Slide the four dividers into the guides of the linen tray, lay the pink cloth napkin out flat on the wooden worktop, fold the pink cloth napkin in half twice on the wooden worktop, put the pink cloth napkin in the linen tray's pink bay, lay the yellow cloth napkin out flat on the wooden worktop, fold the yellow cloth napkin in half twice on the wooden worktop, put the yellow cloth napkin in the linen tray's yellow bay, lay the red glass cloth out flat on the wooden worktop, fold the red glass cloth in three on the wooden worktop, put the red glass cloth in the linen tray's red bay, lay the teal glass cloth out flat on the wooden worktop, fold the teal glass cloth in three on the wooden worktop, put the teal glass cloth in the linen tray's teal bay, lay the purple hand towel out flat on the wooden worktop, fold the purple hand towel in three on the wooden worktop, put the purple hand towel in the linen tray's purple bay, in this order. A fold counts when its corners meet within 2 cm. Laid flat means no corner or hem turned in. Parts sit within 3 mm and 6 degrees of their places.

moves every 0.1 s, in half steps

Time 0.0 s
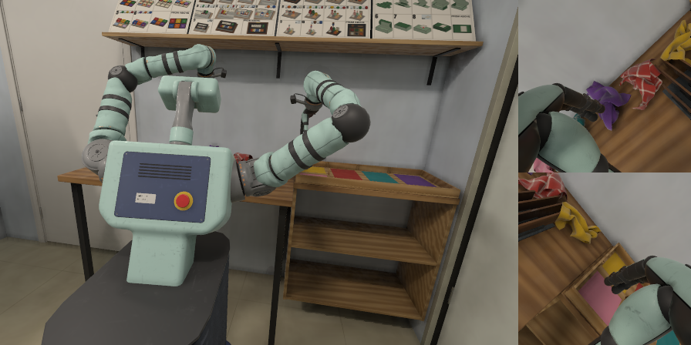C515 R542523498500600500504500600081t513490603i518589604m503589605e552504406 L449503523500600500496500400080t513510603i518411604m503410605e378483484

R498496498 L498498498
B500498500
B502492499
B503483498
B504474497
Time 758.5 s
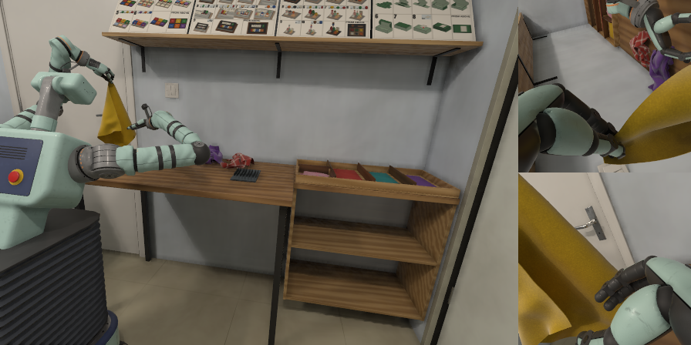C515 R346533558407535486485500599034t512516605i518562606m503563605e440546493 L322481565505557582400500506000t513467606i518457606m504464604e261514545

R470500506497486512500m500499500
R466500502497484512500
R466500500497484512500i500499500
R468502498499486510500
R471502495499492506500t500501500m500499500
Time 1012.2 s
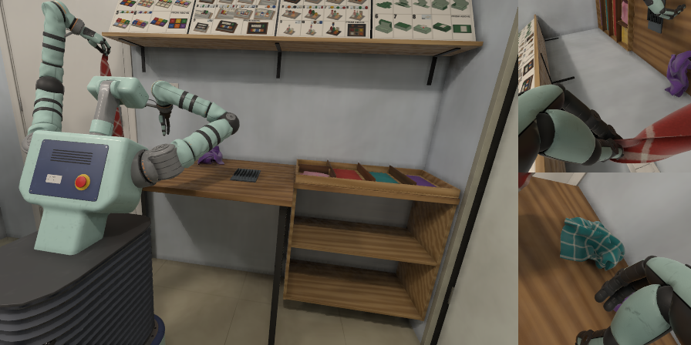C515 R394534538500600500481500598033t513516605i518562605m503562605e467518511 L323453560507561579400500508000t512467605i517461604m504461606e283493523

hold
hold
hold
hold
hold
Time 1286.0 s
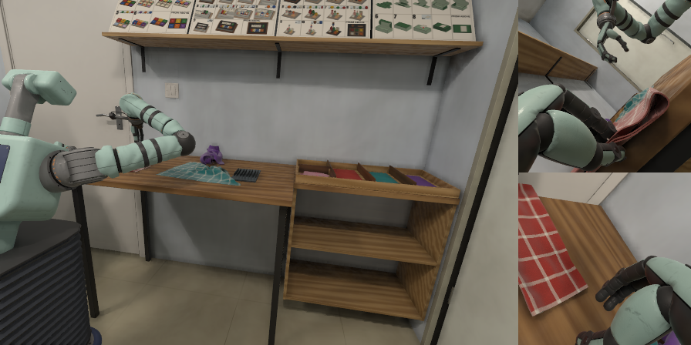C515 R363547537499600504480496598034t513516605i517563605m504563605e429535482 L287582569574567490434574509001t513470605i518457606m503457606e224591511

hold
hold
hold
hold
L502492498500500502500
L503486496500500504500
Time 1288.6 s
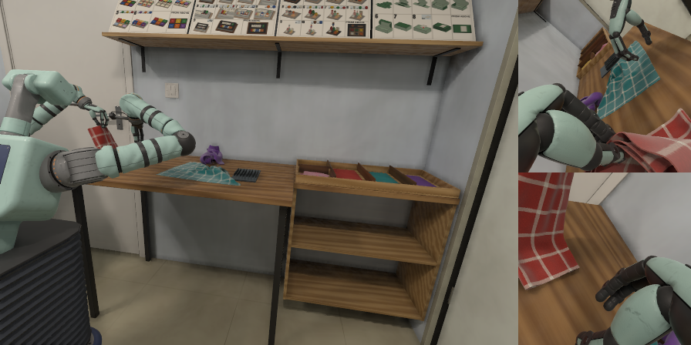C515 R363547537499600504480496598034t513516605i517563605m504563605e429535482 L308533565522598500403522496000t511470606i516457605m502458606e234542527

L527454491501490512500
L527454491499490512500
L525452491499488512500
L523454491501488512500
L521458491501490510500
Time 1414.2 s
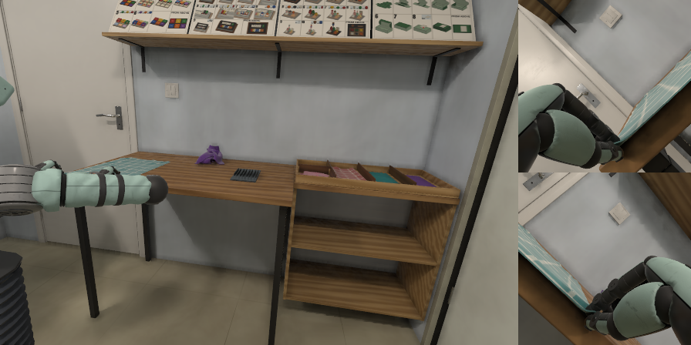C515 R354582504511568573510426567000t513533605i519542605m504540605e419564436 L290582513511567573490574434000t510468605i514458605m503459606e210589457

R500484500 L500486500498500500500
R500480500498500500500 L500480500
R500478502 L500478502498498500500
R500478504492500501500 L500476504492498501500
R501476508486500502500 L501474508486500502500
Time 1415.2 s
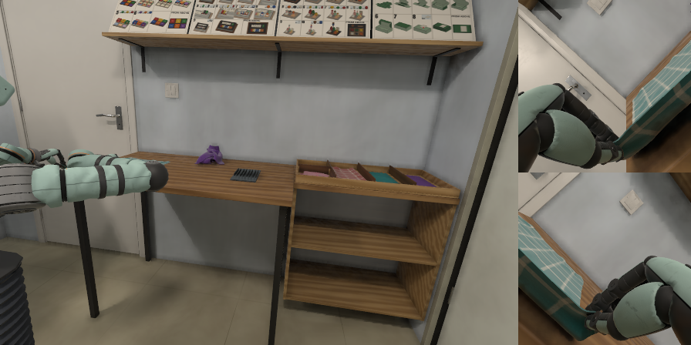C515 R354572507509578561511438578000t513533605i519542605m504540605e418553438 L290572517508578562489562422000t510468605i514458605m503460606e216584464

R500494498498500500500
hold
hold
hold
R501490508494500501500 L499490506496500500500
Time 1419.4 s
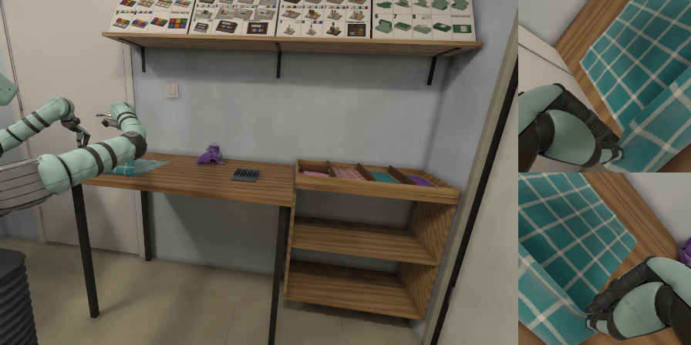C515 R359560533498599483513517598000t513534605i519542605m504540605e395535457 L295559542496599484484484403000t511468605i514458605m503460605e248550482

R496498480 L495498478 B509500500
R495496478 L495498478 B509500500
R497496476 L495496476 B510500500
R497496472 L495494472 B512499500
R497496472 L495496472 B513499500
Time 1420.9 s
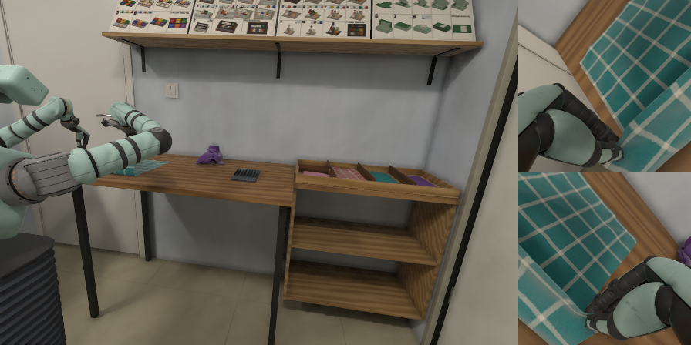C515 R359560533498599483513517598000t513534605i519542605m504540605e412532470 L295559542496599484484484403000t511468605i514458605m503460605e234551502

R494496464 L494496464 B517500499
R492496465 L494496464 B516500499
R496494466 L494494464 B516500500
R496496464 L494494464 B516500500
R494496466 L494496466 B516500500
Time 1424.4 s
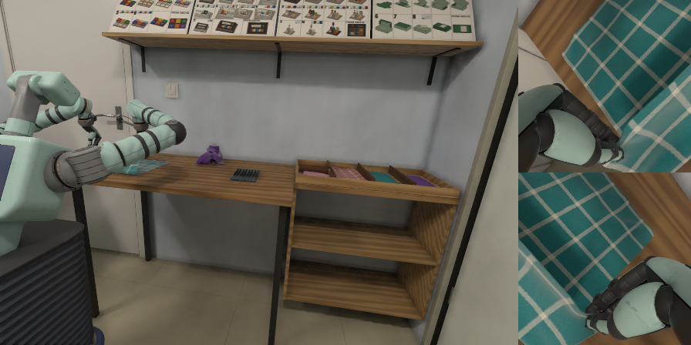C515 R361562546495590457511543589000t513534605i519542605m504540606e417527495 L298561556492590458486457411000t511468606i514458605m503460605e233540527

R506508530484500502500 L506510530482500502500
R505512528484500502500 L505514528484500502500
R505514528484500502500 L507516525484500504500
R505516528484500502500 L505516528484500504500e537500508
R505518526484500502500 L505516528484500502500e539500507
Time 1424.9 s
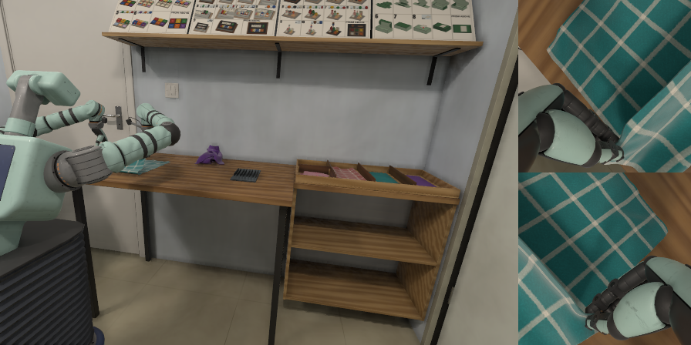C515 R363566554493581442510558581000t513534605i519541605m504540606e409530501 L300566564490581443487442420000t511468606i514458605m503460605e241540529

R505520524486500502500 L505518526488500501500
R503522524490500501500 L505520524490500501500
R503522522492500501500 L504520520492500501500
R502520520494500501500 L504520518494500503500
R502516516496500500500 L504516516496500502500
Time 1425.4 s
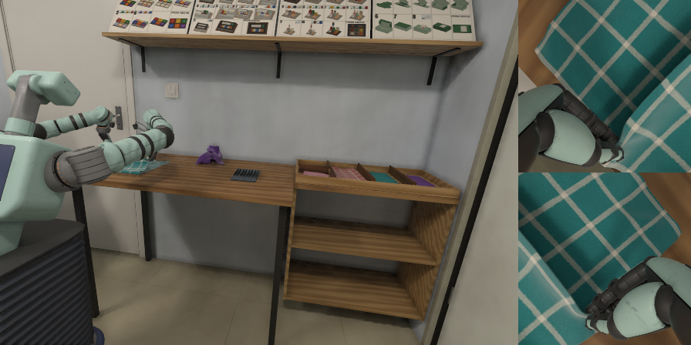C515 R363572560492575435509566575000t513534605i519541605m504540606e401534506 L301572570489575435488434426000t511468606i514458605m503460605e250542531

R501512510496500500500 L503512512498500500500
R500506504 L500506504
L500500498500500500500
hold
hold
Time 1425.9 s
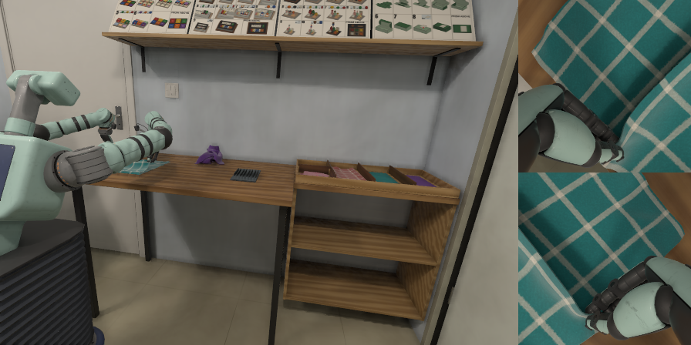C515 R364574562492574433509567574000t513534605i519541605m504540606e399535508 L302574572488574434488433427000t511468606i514458605m503460605e253543531

hold
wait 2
R500496500 L498496498
R502496502 L498496500
R503498506 L500498502
R505500507 L500498502
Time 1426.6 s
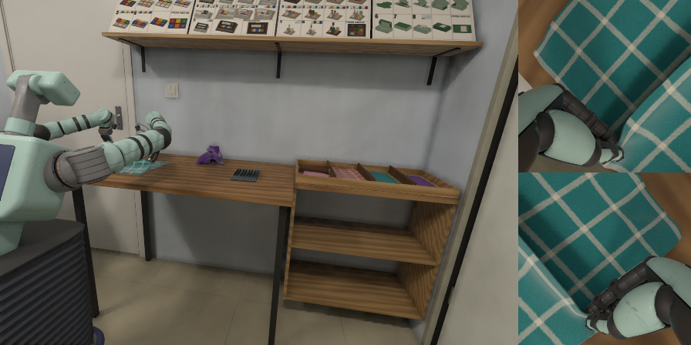C515 R364574564492574433509567574000t513534605i519541605m504540606e398535508 L301574573488574434488433427000t511468606i514458605m503460605e254543531

R505500509 L500498504
R503500510 L500498504
R501500506 L500498502502500500500
R502498504 L500498500
hold
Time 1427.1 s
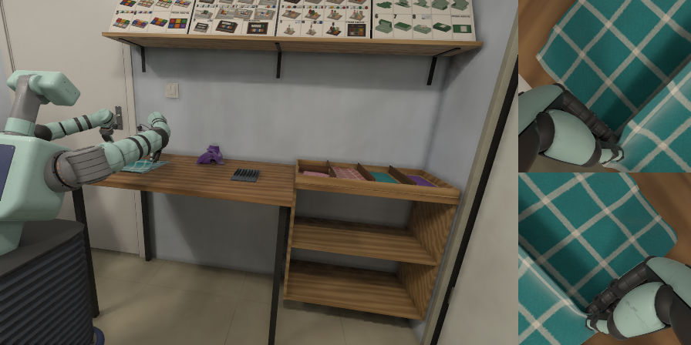C515 R365575567491574433509567574000t513534605i519541605m504540606e395536509 L302574575489575435488434426000t511468606i514458605m503460605e256543531

hold
hold
R500498496
hold
L498496496
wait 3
R500498498 L500498496
R500502498 L500502496
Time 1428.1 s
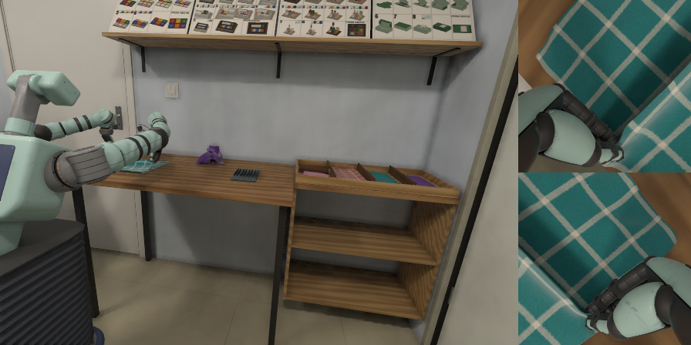C515 R365575567492574434509567574000t513534605i519541605m504540606e394536509 L302575575489575435488434426000t511468606i514458605m503460605e255543531

R500506500 L500506496
R500508500 L500508496
R498508500 L500508496
R500506500 L500508496
R500504500500502500500 L500506496498500500500
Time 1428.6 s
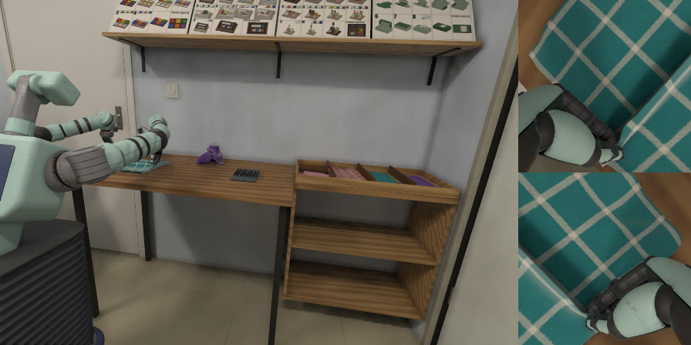C515 R365578568491574433509567574000t513534605i519541605m504540606e393538510 L302578574489575434488433426000t511468606i514458605m503460605e255545531

R498502498 L500504496
R500500496
hold
hold
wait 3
R499496494
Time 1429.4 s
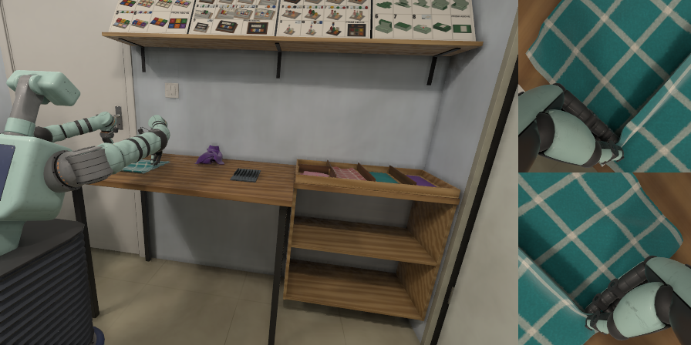C515 R365579568491574433510567573000t513534605i519541605m504540606e393538510 L302579575488574434488433427000t511468606i514458605m503460605e255546531

hold
hold
hold
R500498496504500500500t501512495i498493497m500496497 L500496498504498500500t503484495i502511496m501504498
R498498496506498499500t501507498i498497499m500500499 L500496498508498497500t503489497i503507498m501501499
R500496496508498499500t500498499i499505500m500507499 L500496498508500497500t502500499i502497500m500493500
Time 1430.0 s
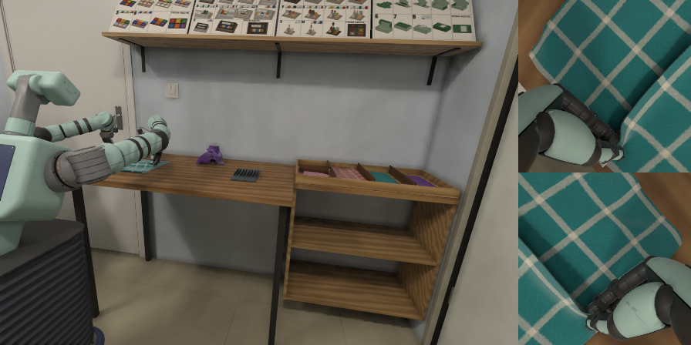C515 R365579568492576435509566575000t513534605i519542605m504541605e394538510 L302579575490576436488435425000t512468606i516459605m503459606e254546531

R500496498508500499500t500499500i499503500m500505500 L500496498508500499500t501497499i501498500m500497500
R500496498508500499500t500493500i499508500m500509500 L500496498508500499500t500502499i501489501m500492500
R502494496508500499500t500496500i499505499m500504500 L500496498508500499500t501498499i501493500m500498500
R502494498508500499500t500494500i500506500m500505500 L500494496508500499500t501504499i501488499m500494500
R500496498508500499500t500498500i500502500m500502500 L498494496508500499500t500501500i500498499m500499500
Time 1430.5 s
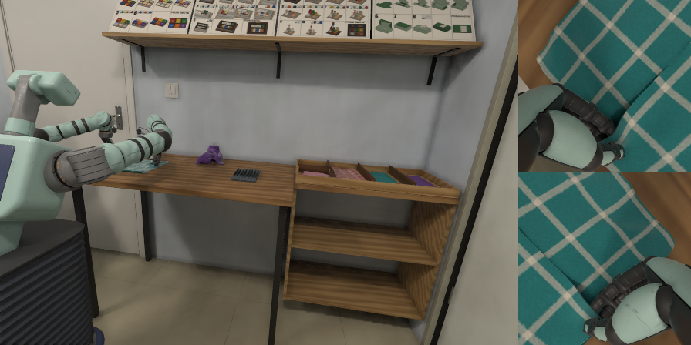C515 R365578569493580441510560580009t512529604i517550605m504550605e398538508 L302578575490581442487441420005t513469605i518450605m503452605e251547531

R500496498508500499500t500497500i500503500m500503500 L498496496508500497500t500505500i500497500m500495500
R500496498508500499500t500497500i500503500m500503500 L500496498508500499500m500497500
R500498498508500499500 L500494498506500499500t500504500i500498500m500496500
R500498498508500499500m500502500 L500494498506500499500m500498500
R500496496506500499500 L500496498508500499500t500503500i500498500m500498500
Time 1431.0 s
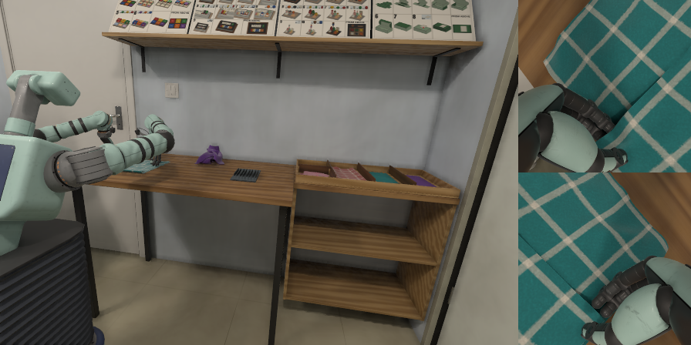C515 R365579569494585447510553584016t512525604i517554605m504554605e401538507 L302578576491585447487447416015t513474605i518447605m503447605e248548531

R500496496506500499500t500498500i500501500m500502500 L500496498508500497500i500498500m500498500
R500496498508500499500m500501500 L500496498508500497500t500502500
R500496498508502501500i500502500m500502500 L500496498508500499500t500502500i500498500m500498500
R500496498508500501500m500501500 L500496496508500499500e502516500
R500496498508500499500 L500496496508500499500
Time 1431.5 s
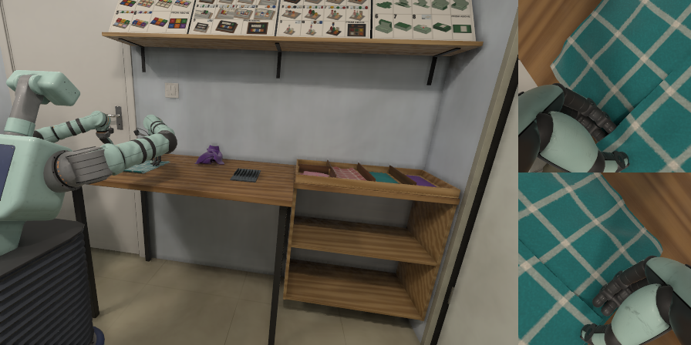C515 R365579569494588453511547588020t512523604i517556605m504556605e404539506 L302578576492589454486454413020t512477605i518444605m503444605e246550531

R500496498
hold
hold
L500496498
Rt501499500
R500496498502500500500 L500496500502500500500
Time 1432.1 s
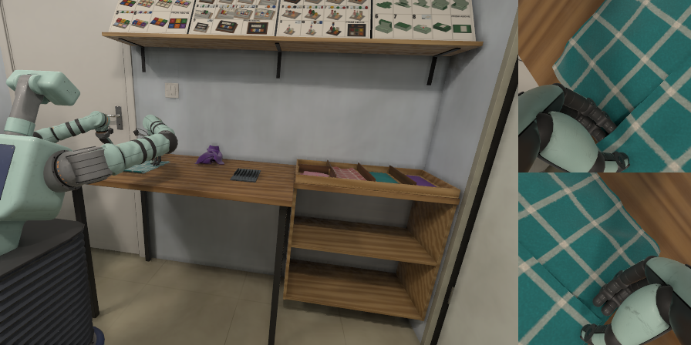C515 R365579570494589455511546588021t512523604i517556605m504556605e405539505 L302578576493589456486455412021t512477605i518444605m503444605e246551530

R500496500504500500500t500498500i500501500m500501500 L500496502504500500500t500501500i500499500m500499500
R500496502506500499500t500499500 L500496504506500499500
R500494502508500499500t500499500i500502500m500502500 L502496504508500499500t500502500i500498500m500498500
R500496502510500499500t500499500 L501496506508500499500
R500496502510500499500t500498500 L501496506508500497500
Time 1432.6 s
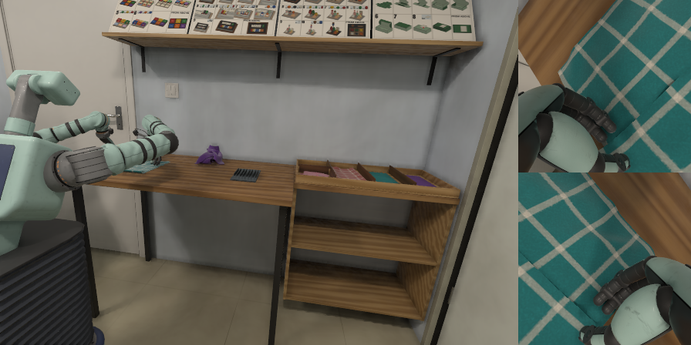C515 R365578571495592461512540591024t513521604i518558605m504558605e406539505 L303578578493592461485460409024t512479605i518442605m503442605e246552530

R500494502508500499500 L501496506508500497500
R500492502510498499500i500501500m500501500 L499492506510500499500t500502500i500499500m500499500
R500488500514500496500t500499500 L500488504514500498500
R500482500516500498500t500499500i500502500m500502500 L500484502518500498500i500498500m500498500
R500480498520500498500 L498480498520500498500
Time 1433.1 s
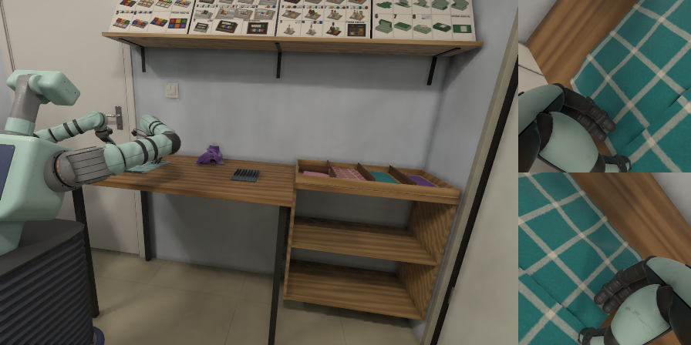C515 R366576572497596471512529595027t512520604i518559605m504559605e409539503 L303576581495596472485471405027t512481604i518441605m503441605e244553530

R498480496522500497500t500498500 L498480496520500496500t501501500
R497482490522500497500 L499482492522500495500
R496486484522500497500i500501500m500501500 L500484486522500497500t500502500i499499500m500499500
R495488474522500497500 L501488476522500497500
R492490467522502497500t500499500i500501500m500501500 L498494468524498495500i500499500
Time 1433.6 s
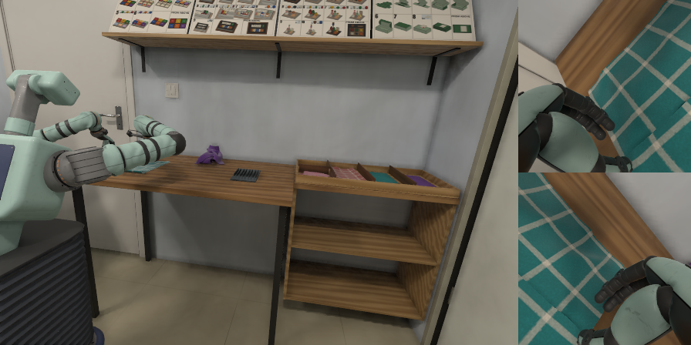C515 R365573571499600490512510599030t512518604i518561605m504561605e416538498 L303573579498599490484490402030t513482604i518439605m503439606e237555528

R487494461524502497500 L500498464524498495500
R485498461524500497500t500499500i500501500m500501500 L499498462522500497500t500501500i500499500m500499500
R488500463522500497500 L499498462522500497500
R490500465522502497500 L499498462522498495500
R490498469518502498500 L498498468518498496500
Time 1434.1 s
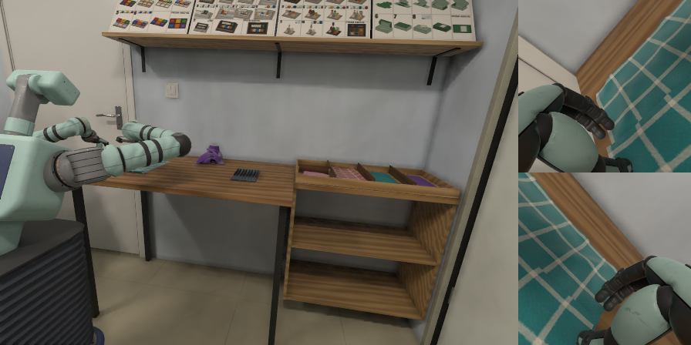C515 R362573561502599515514485598032t512517604i518562605m504562605e422539493 L303573569502599515486515402033t512483604i518438605m503438606e229558526

R491498475512500497500 L499496474512500499500
L500498486506500499500
R500498496502500500500 L499498494
R500498498
hold
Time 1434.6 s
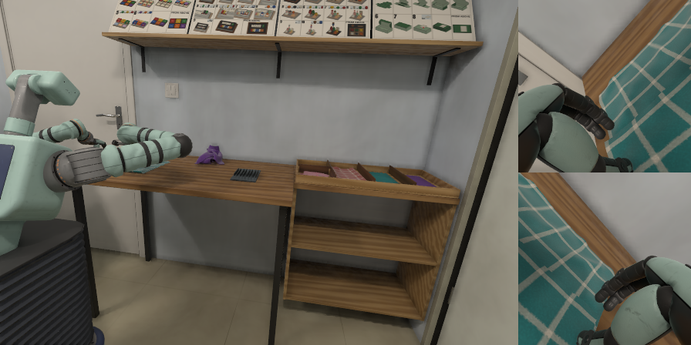C515 R361573558503598521514479597032t512517604i518562605m504562605e423539492 L303573566503598521486521403033t512483604i518438605m503438606e227559525

L500496498
hold
L500496500
R500498500 L500498500
hold
L500496498
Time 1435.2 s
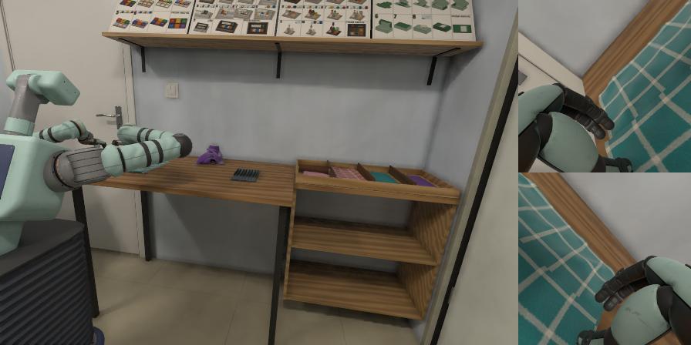C515 R361573559504598521514479597032t512517604i518562605m504562605e423539492 L303573567503598521486521403033t512483604i518438605m503438606e227559525

hold
hold
R500498496 L500500496
R499502492 L499504494502500500500
R499508488502500500500 L499508490504500502500
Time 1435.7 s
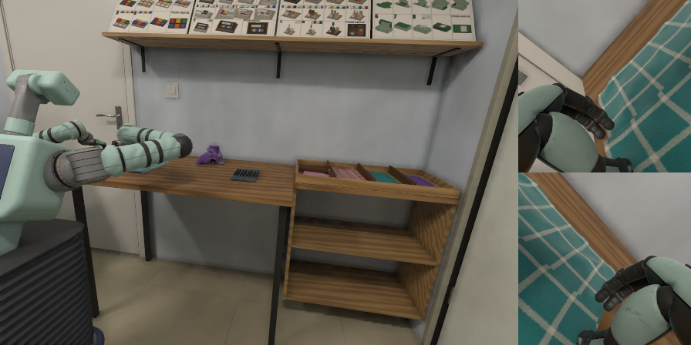C515 R361574558503598521514478597032t512517604i518562605m504562605e423539492 L303574566503598522486522403033t512483604i518438605m503438606e227559525

R496510486504500500500 L501510488504500502500
R496512486504502500500 L500512486504500500500
R496512486504502500500 L498512486504500500500
R497508488504500500500 L497510490504500500500
R499506490 L497506492504500500500
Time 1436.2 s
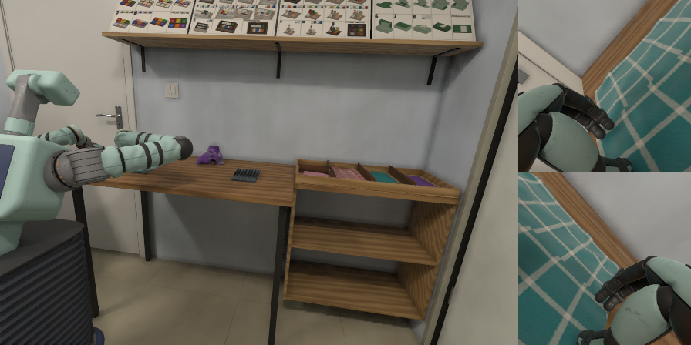C515 R360578555504597525514475596032t512517604i518562605m504562605e424541492 L303578564503597526486526404033t512483604i518438605m503438606e226562524

hold
hold
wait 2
R500498498 L502498498
R500500498 L502500498
L500500498
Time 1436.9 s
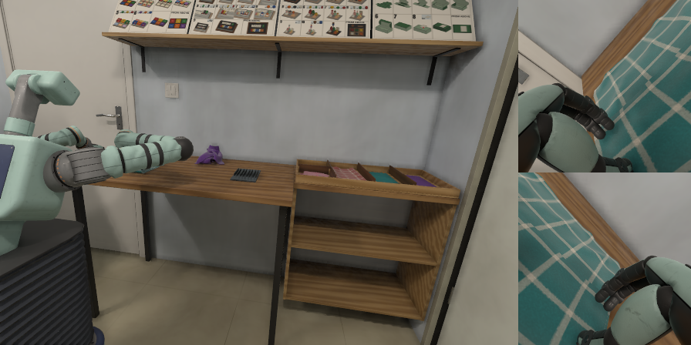C515 R360579555504597525514475596032t512517604i518562605m504562605e424542492 L303579564503596526486526405033t512483604i518438605m503438606e226563524

R498500498
L500498496
R500500496 L500500496
R500500496 L500500498
R500500498 L500500498
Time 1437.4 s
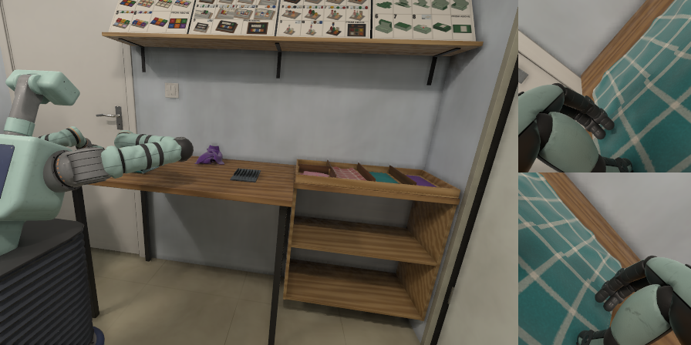C515 R360579554504597525514475596032t512517604i518562605m504562605e424542492 L303579563503596526486526405033t512483604i518438605m503438606e225563523

R500500498
R500500498 L500500498
R500500498
Rt501499500
hold
Rt501498500 Lt500501500
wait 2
Lt501502500
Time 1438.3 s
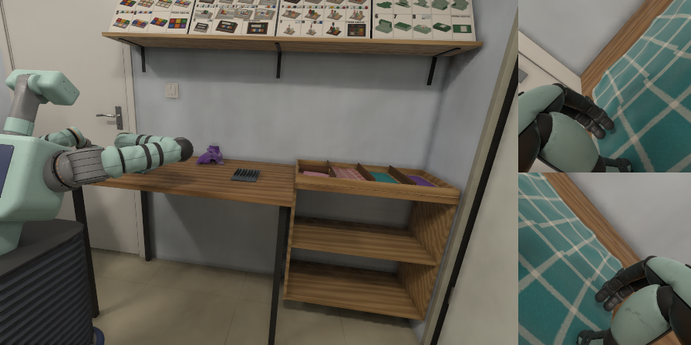C515 R360580554504597525514475596032t513517604i518562605m504562605e424543492 L303580563503597526486526404032t512483604i518438605m503438606e225563523

Rt501497501 B499500500
B497500500
Lt501502501 B496500500
B495501500
Rt500496501 Lt500503501 B494501500
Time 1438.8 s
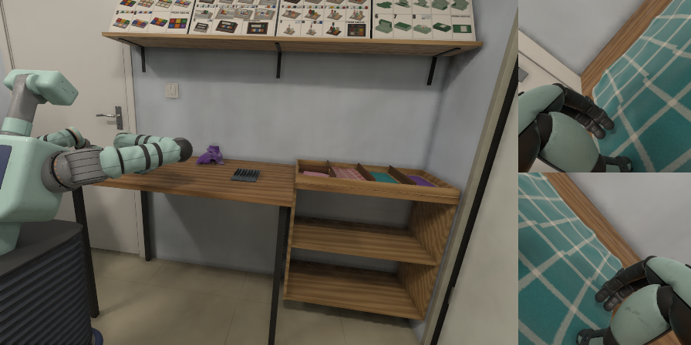C515 R360580553504597525514475596031t513518604i518562605m504562605e424543490 L302580562503597526486526405031t513482604i518438605m503438606e225563522

B493500500
Rt500495501 Lt499505501 B492500500
B491501500
B490501500
Rt499494500 Lt500505500 B490501501
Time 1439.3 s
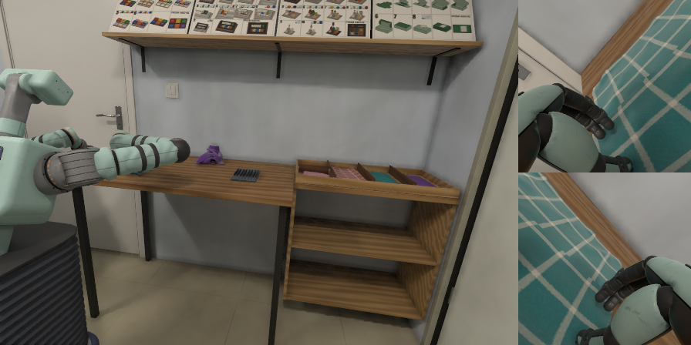C515 R358580548504597525514475596032t513517605i518562605m504562605e423543486 L301579557503597526486526405031t513482605i518438605m503438606e224563517

Lt499506500 B490501501
B490501500
Rt500495500 B490500500
B490500500
Lt500505500 B490501500
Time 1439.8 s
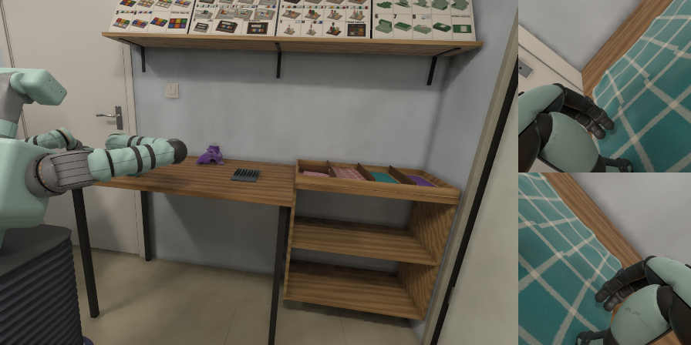C515 R357580543504597525514475596034t512516604i518562605m504562605e422543481 L300579552503597526486526404033t512483605i518438605m503438606e223563512

B491501500
B492501500
B493500500
B494500500
B495500500
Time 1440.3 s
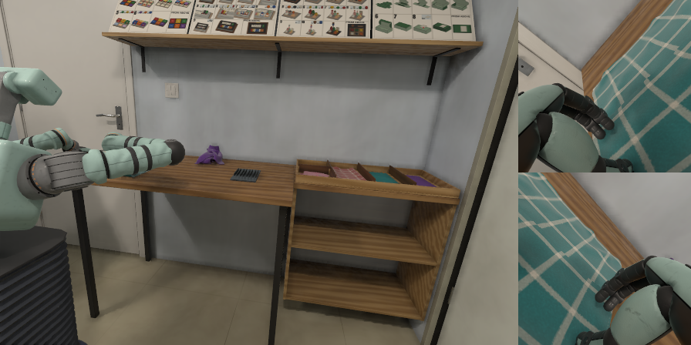C515 R356580539504597525514475596034t513516604i518562605m504562605e421543476 L299579548503597526486526404034t513484604i518438605m503438606e222563508

Rt500497500 B496501500
B497501500
hold
B499500500
Rt501497501 B498500500
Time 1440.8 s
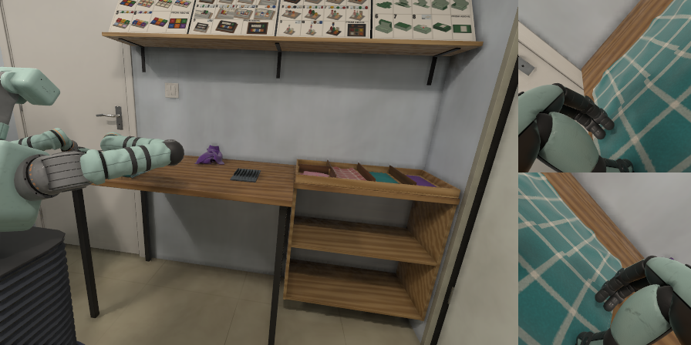C515 R356580537504597525514475596034t512516604i518562605m504562605e420543475 L298579546503597526486526404034t513484604i518438605m503438606e221563506

Lt500503501 B496500500
B494500500
B493500500
B492501501
B491501501
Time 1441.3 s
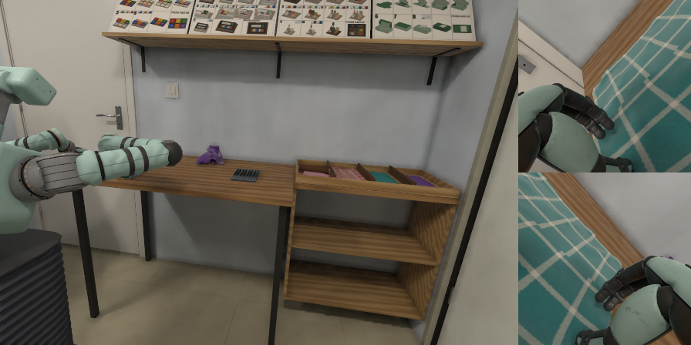C515 R355580534504597525514475596033t513517605i518562605m504562605e420543472 L297579543503597526486526404033t513483605i518438605m503438606e221563503

Rt500496500 B490501500
B490501500
Lt499505500 B491500500
B492500500
B493501500
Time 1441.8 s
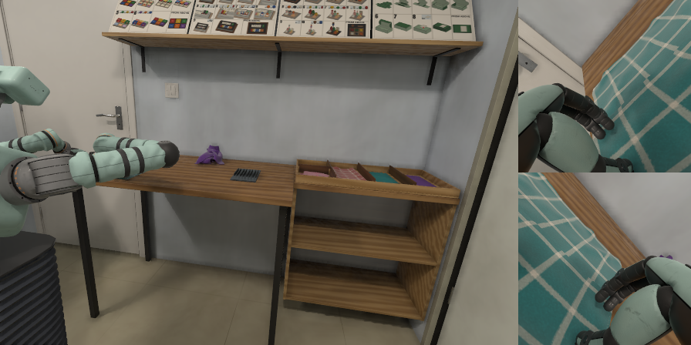C515 R354580529504597525514475596033t513516604i518562605m504562605e418543467 L296579538503596526486526404033t513484605i518438605m503438606e219563498

B494501500
B495500500
hold
Rt499497500
hold
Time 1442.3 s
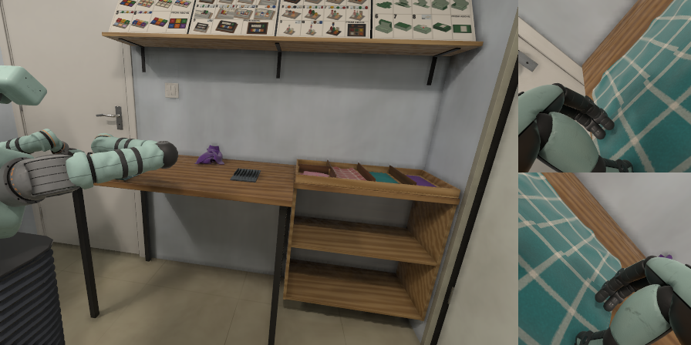C515 R354580527504597525514475596034t513515604i518562605m504562605e418543465 L296579536503597526486526404034t512485604i518438605m503438606e219563496

Lt500503501
Lt500502501
Rt499498501
hold
Lt500502500
Rt499498500
Lt501501500
hold
R500496498t499499500 L500496498t501501500
hold
R500496500 L500496498
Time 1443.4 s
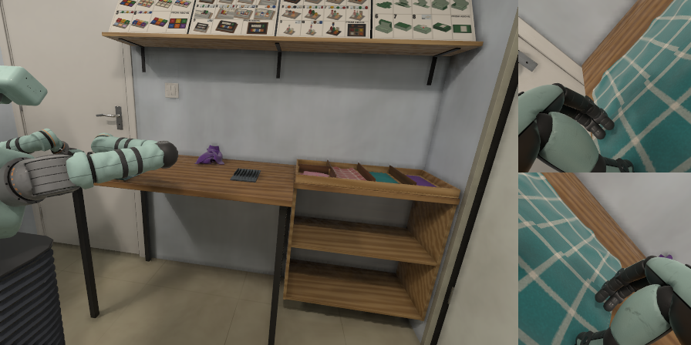C515 R353579527504597524514475596034t513515605i518562605m504562605e418543465 L296579536503597526486526404034t513485605i518438605m503438606e219563496

R500492498 L500494498t501500499
R500492498 L500492498
R500490498t500501500 L500488498t500499500
R500486498 L500484498
R500480498 L500482498
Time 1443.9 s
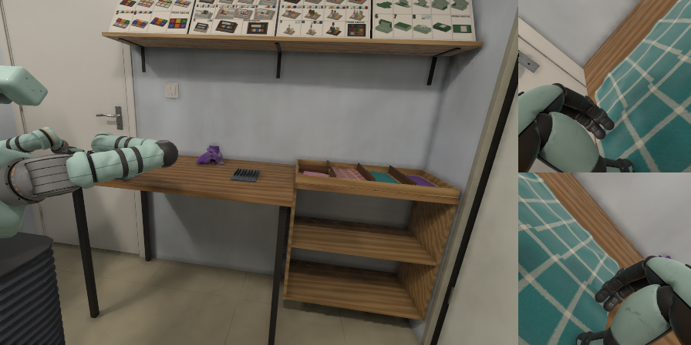C515 R354578528504597525514475596034t512515605i518562605m504562605e418542465 L296577536503596526486526405034t513485604i518438605m503438606e219562496

R500478498 L500480498
R500480498 L500480498
R500486498 L500486498
R500492498 L500492498
hold
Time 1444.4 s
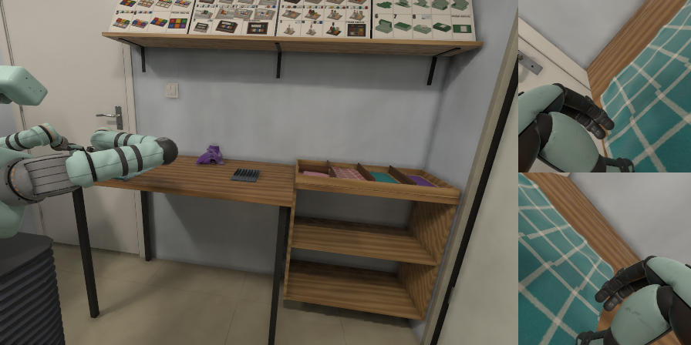C515 R354574528504597525514475596034t512516605i518562605m504562605e418540465 L296574536503596526486526405033t513484605i518438605m503438606e220560497

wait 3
L500498496
hold
hold
B499500500
B491500500
B477500500
B463500500
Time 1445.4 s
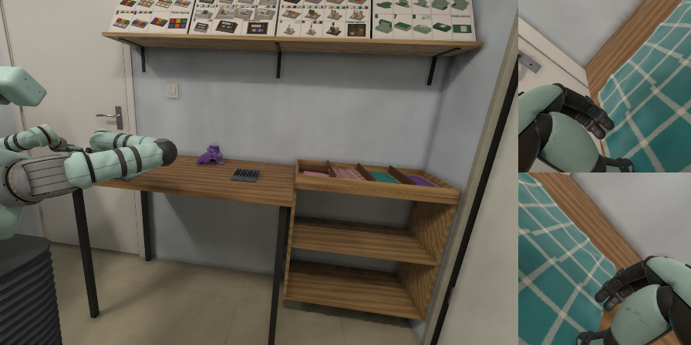C515 R353575524504597524514476596034t512516605i518562605m504562605e417540460 L295575533503597525486525404033t513484605i518438605m503438606e219560492

B456499500
B457499500
R500502502 B467500500
B484500500
hold
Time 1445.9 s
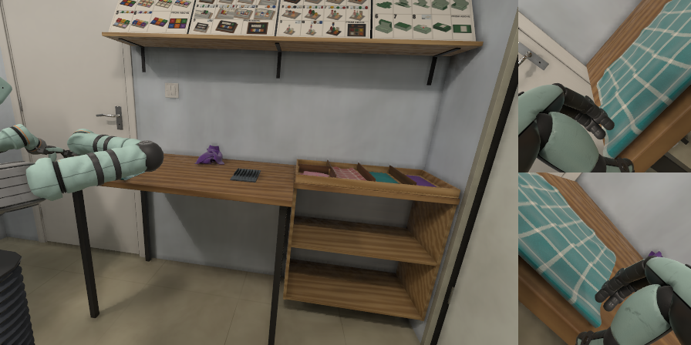C515 R350573503504597525514474596034t512516605i518562605m504562605e415540442 L293573512503596527486527405033t513484605i518438605m503438606e216560474

hold
hold
L499488488
hold
hold
